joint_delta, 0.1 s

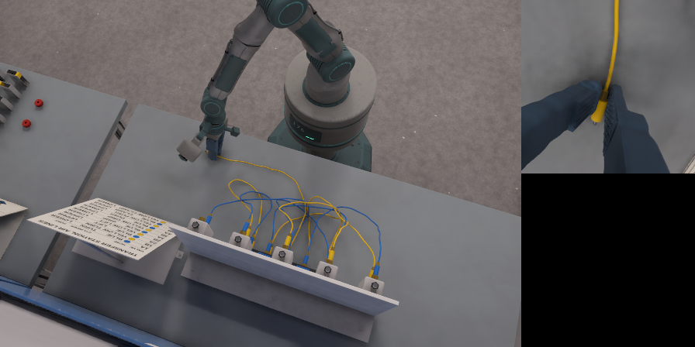R joints 25 21 127 37 21 18, 490 -160 11, 33 8 -94, 92 21 34, 10. Torso joints 50. Base. Camera 866 412 1437, -27 -26 -93, -60 80 -5

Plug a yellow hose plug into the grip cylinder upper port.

R494460491436537576495 B500500500
